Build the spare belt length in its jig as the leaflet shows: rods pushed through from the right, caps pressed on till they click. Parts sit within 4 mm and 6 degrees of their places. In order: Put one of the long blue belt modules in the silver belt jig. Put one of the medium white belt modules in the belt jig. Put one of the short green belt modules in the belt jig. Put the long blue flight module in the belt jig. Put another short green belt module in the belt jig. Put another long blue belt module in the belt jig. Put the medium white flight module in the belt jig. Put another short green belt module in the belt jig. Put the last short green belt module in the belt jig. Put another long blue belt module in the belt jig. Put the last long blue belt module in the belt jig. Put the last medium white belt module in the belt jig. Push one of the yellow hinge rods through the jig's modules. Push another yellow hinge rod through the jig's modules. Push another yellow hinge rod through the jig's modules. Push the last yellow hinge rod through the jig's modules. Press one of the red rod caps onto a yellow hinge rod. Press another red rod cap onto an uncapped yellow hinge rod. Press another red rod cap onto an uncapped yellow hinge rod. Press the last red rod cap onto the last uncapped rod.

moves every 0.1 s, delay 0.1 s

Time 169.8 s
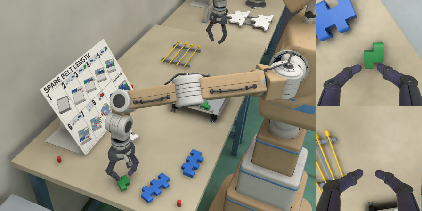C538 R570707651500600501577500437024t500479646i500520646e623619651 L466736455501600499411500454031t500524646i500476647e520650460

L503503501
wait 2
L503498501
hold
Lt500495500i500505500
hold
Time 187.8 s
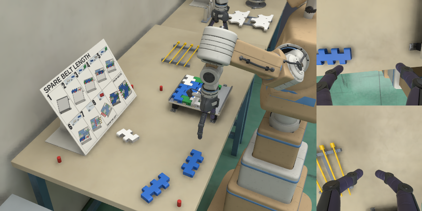C538 R573707660500600501577500437024t500479646i500520646e625619660 L541718498500600501547499588108t500563646i500438647e536613457

L482512450e519549440
L483512452e524550450
L483514453498501502500e526550459
L486517459e523542472
L492519472498500501500e512525487
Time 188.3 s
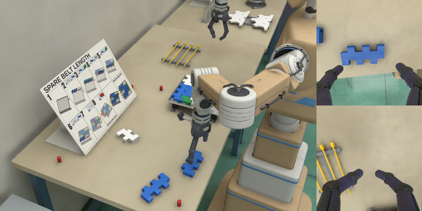C538 R573707660500600501577500436024t500479646i500520646e625619660 L531726474500600502549498587108t500563646i500438647e547639427

L498517487
L501512495
L502506499
L502502500
hold
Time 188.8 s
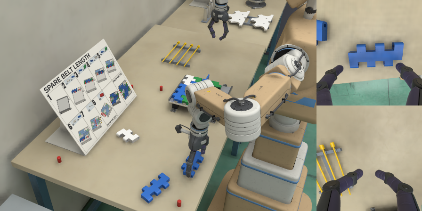C538 R573707660500600501577500436024t500479646i500520646e625619660 L530733468499600501548500587108t500563646i500438647e551646423

hold
L501498500
hold
hold
L502498501
L502498502
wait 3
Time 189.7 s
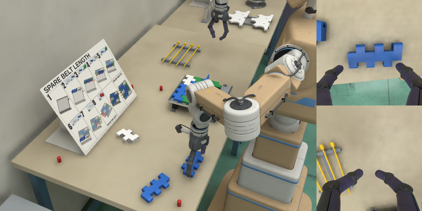C538 R573707660500600501577500436024t500479646i500520646e625619660 L530733469499600501548500588108t500563646i500438647e551646423

hold
L503501500
L504503500500499500500
L504504500
L503503501
L503504501e497502502
L502504501e496502502
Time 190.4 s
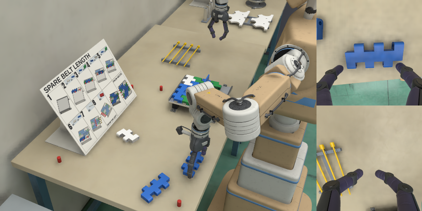C538 R573707660500600501577500436024t500479646i500520646e625619660 L531735469499600501548500588108t500563646i500438647e550646423

L502504501e497502502
L502503500e497501501
L502502500
hold
L501499500
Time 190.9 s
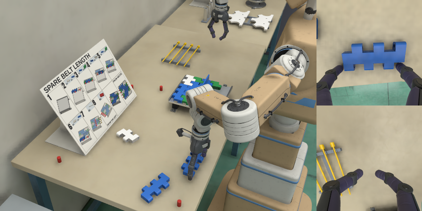C538 R573707660500600501577500436024t500479646i500520646e625619660 L532738469499600501548500588108t500563646i500438647e550648424

hold
Lt500498500i500501500
Lt500488500i500512500
hold
Lt500496501i500506501
Lt500487501i500521501
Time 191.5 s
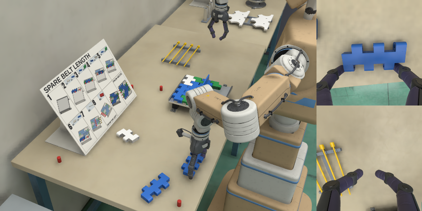C538 R573707660500600501577500436024t500479646i500520646e625619660 L531738469499600501548500588095t500556646i500444647e550648424

Lt500474499i500539497
Lt500468498i500546494
Lt500469497
Lt500465495i500548491
hold
Lt500466496
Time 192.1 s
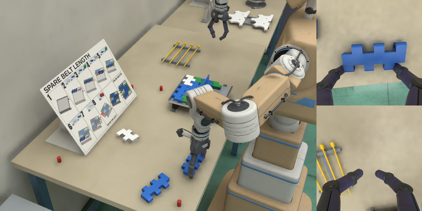C538 R573707660500600501577500436024t500479646i500520646e625619660 L532738469499600501548499588091t500554646i500447647e550648423

hold
L501492500t500468496i500546492
L501481500t500469497i500544493
L504472510t500470497i500542494
L509467523t500471497i500541494
L513468535500499500500t500472498i500540495e475478524
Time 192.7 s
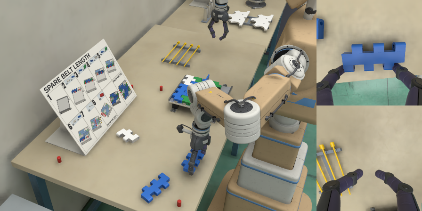C538 R573707660500600501577500436024t500479646i500520646e625619660 L532732470499600501548499588091t500554646i500446647e551647423

L514473542
L514481541500499499500
L512485534
L511488530e482477531
L511489529501500499500e490456537
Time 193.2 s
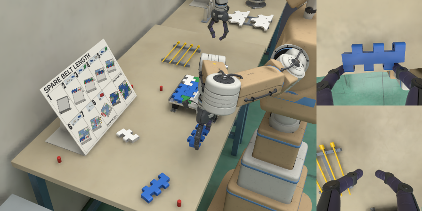C538 R573707660500600501577500437024t500479646i500520646e625619660 L538720489499600500546500589091t500554646i500446647e537635438

L512488534501499499500e495438552
L512486539e494455554
L512489547501498500500e489483553
L514493550e488497552
L516495551e493496556
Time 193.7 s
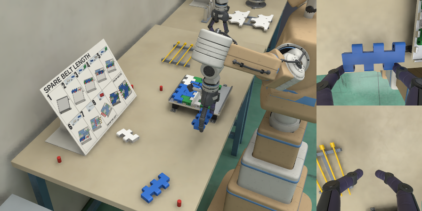C538 R573707660500600501577500436024t500479646i500520646e625618660 L543715508499600500545500589091t500554646i500446647e532615463

L518495550e499494554
L517496550501499500500e503496553
L515496549e506498549
L515496549501499499500e508499547
L515496547501499499500
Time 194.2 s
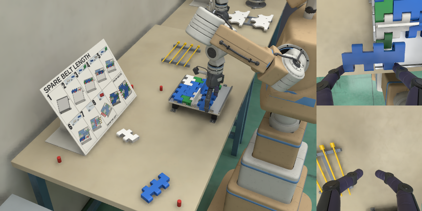C538 R573707660500600501577500436024t500479646i500520646e625619660 L551713534499600501543500590091t500554646i500446647e532613492

L515497548502499500500
L514500545
L509506532501499500500
L505511515
L501511504
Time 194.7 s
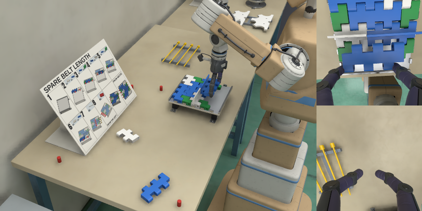C538 R574707661500600501577500437024t500479646i500520646e625618660 L557714557500600501542499591090t500553646i500447647e539615513

L501507499
L500503498
hold
hold
hold
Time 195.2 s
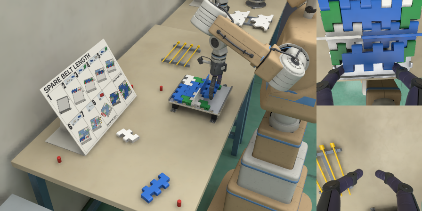C538 R574707660500600501577500437024t500479646i500520646e625618660 L558717559500600502542499591090t500553646i500447647e538618515

hold
hold
L501499497
L500499497
L500499497
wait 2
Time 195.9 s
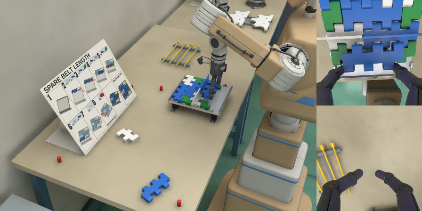C538 R574707660500600501577500436024t500479646i500520646e625618660 L557717558500600502542498591090t500553646i500447647e538618514

hold
L501499499
L502501501501501500500
L502503502
L501503500501501500500
L501502499
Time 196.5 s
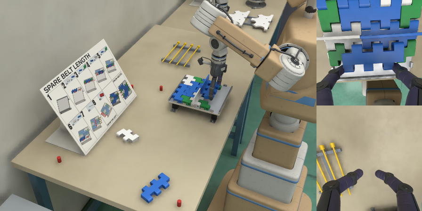C538 R574707660500600501577500436024t500479646i500520646e625618660 L558719559500600502542498590090t500553646i500447647e538619515

L501502498
hold
hold
L501499499
hold
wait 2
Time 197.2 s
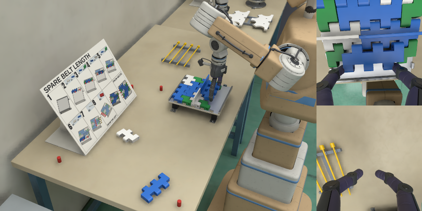C538 R574707660500600501577500436024t500479646i500520646e625618660 L558720559500600503543497590090t500553646i500447647e538620515

L500499498
L499499498
hold
L500499498
hold
L501499498
L501498498
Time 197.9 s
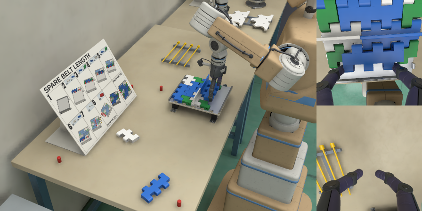C538 R574707660500600501577500436024t500479646i500520646e625618660 L558720558500600503543497590090t500553646i500447647e537620515

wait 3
L500499499500499500500
L499500499
L499501499
L500501499
L501501499
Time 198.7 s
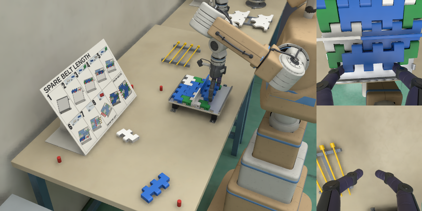C538 R574707660500600501577500436024t500479646i500520646e625618660 L557720559500600503542498591090t500553646i500447647e537620515

hold
L500501499
L500501499
L501501499t500473498i500538495
L501501499
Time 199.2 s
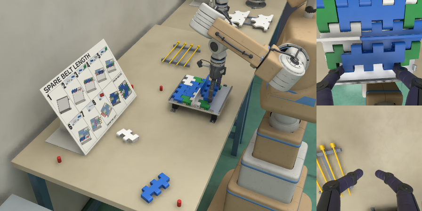C538 R574707660500600501577500436024t500479646i500520646e625618660 L557721559500600502542498591090t500553646i500447647e537621516

hold
L500499498501500500500t500474498i500537495
hold
hold
L501499499t500475498i500536496
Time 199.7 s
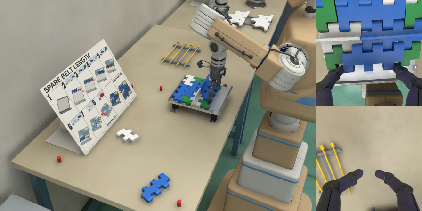C538 R573707660500600501577500436024t500479646i500520646e625618660 L557722559500600503542497591090t500554646i500447647e537621515

L501501499
L501502499i500535497
L501502499
L501501499t500476499i500534497
L501502499
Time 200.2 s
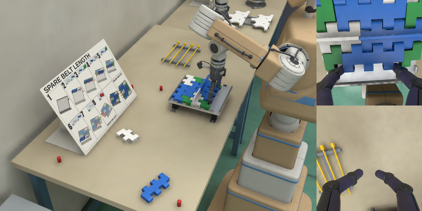C538 R574707660500600501577500436024t500479646i500520646e625618660 L557723559500600503542497591090t500554646i500447647e537622516

L500503499
L500503499
L501502498
L501501498t500475498i500535496
L501501499
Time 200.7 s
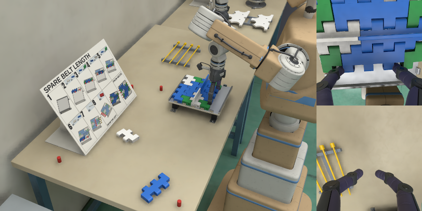C538 R574707660500600501577500436024t500479646i500520646e625618660 L557725559500600503542497591090t500554646i500447647e537623517

L501501499
hold
L500500498500501500500
hold
hold
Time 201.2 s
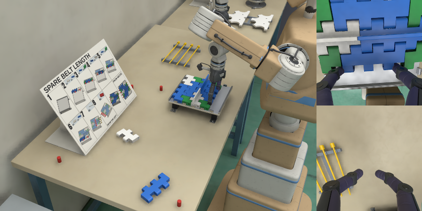C538 R574707660500600501577500436024t500479646i500520646e625618660 L557725559500600503543497590090t500553646i500447647e537624517

L501499499
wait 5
Lt500488500i500518500
Lt500501500i500500501
Lt500502500i500498500
Lt500504500i500496500
Lt500506500i500495500
Li500495500
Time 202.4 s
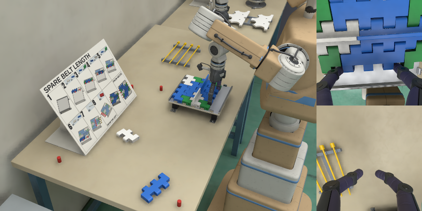C538 R574707660500600501577500436024t500479646i500520646e625618660 L558725559500600503543497590096t500556646i500444647e537624517

Lt500502500i500495500
hold
Lt500499500
hold
Li500499499
hold
Li500502500
L500498498i500503500
L500497498
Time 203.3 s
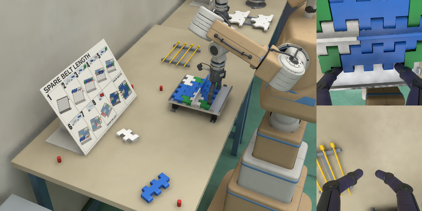C538 R574707660500600501577500437024t500479646i500520646e625618660 L558725559500600503543497590105t500560646i500438646e537624517

L500496498
L501495499
L501495499
L501494499
L500493499
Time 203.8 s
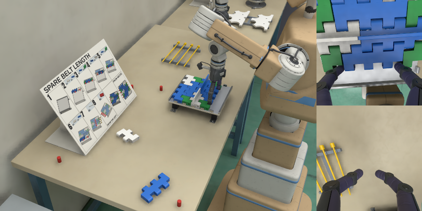C538 R574707660500600501577500436024t500479646i500520646e625618660 L558724559500600503543497590102t500560646i500441646e537623516

L500491499
L500489499
L500486498
L501488498
L501493498
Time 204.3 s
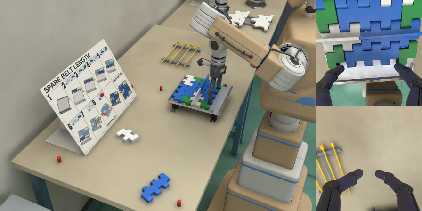C538 R574707660500600501577500436024t500479646i500520646e625618660 L557719559500600503543497590102t500560646i500441646e537620515

hold
hold
hold
L497497488500495500500t500503500i500497500
L492493476500490500500
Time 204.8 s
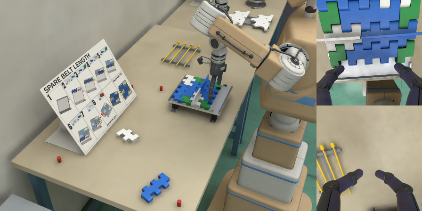C538 R574707661500600501577500436024t500479646i500520646e625618660 L557718559500600503542497591103t500560646i500441646e537619514

L486489463500485500500
L482488457500482500500
L481490457500480500500
L483493463499480499500e493496461
L485496470499480499500
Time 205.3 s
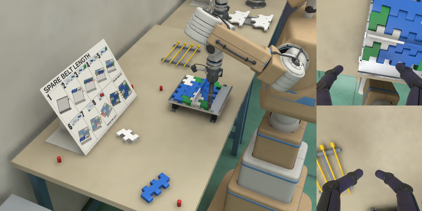C538 R573707660500600501577500436024t500479646i500520646e625618660 L549713540499600504514496599108t500562646i500438646e531616496

L487498475499481500500
L488499476499480500500
L488500476499480500500
L487500475499480500500
L487499475500480500500
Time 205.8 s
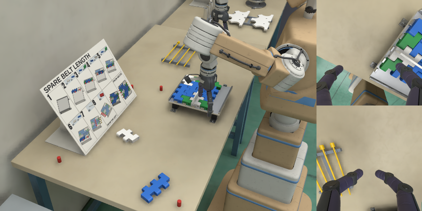C538 R573707660500600501577500436024t500479646i500520646e625619660 L542713527499600502478497598108t500562646i500438646e530616480

L487499476500480500500
L488500477499480500500
L488500477499480500500e502503479
L488500478500481500500e503503478
L488500478500481500500e504505478
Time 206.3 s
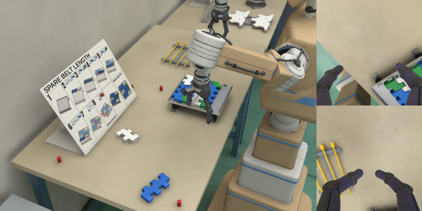C538 R573707660500600501577500437024t500479646i500520646e625618660 L534713514499600502445498583108t500562646i500438646e530619466

L487500477499480500500e504507478
L487500477499480500500e505507479
L487499478500480500500e505506481
L488500477499480500500
L488500478499480500500
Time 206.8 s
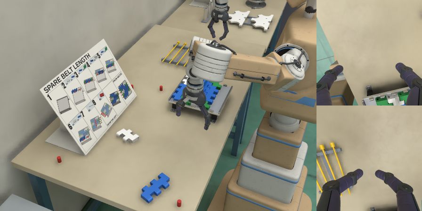C538 R573707660500600501577500437024t500479646i500520646e625618660 L527714503499600502419499559108t500562646i500438646e533622453

L488501478499480500500
L488500478500480500500
L488500477500480501500
L488499476499480501500
L487499476499480500500
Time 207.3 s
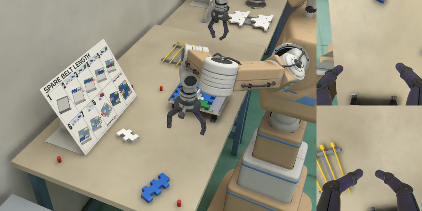C538 R573707660500600501577500436024t500479646i500520646e625618660 L520715491499600501404499526108t500562646i500438646e537627443

L486500478499480500500
L486500477500480500500
L486499476499480500500
L487499477499480500500
L488500477499480500500
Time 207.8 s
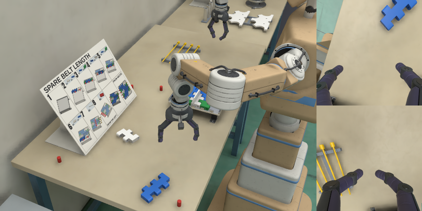C538 R573707660500600501577500436024t500479646i500520646e625618660 L513715478500600500400500490108t500563646i500438646e541631435

L488501478500480501500e505503494
L487502479499480501500
L482505475499480500500
L477509472499480500500
L474512469499480500500
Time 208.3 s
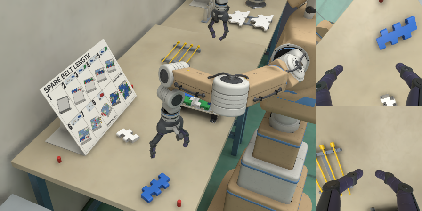C538 R573707660500600501577500436024t500479646i500520646e625618660 L504718466501600500411501455108t500563646i500438646e543634432

L474512469499481501500
L477513471499481501500
L480514476499482501500e492510507
L487517484499489501500e492513507
L493519491e494514504
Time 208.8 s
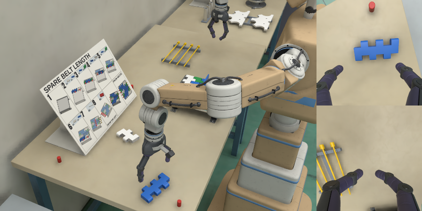C538 R573707660500600501577500436024t500479646i500520646e625618660 L492726451502600500430501428108t500563646i500438646e540637434

L498515496
L501509498500500501500
L502503500
hold
hold
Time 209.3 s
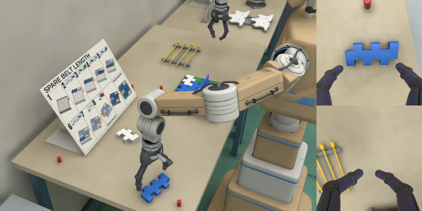C538 R573707660500600501577500437024t500479646i500520646e625618660 L491732449501600499431500428108t500563646i500438646e539642435

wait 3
L502498502
L503497502
hold
L502498501
hold
hold
L502500501
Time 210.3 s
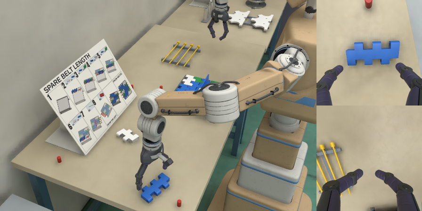C538 R573707660500600501577500436024t500479646i500520646e625618660 L491732450501600499431500428108t500563646i500438646e539642435

L503502501
L503503501
L503503501
L502504500
L502504500
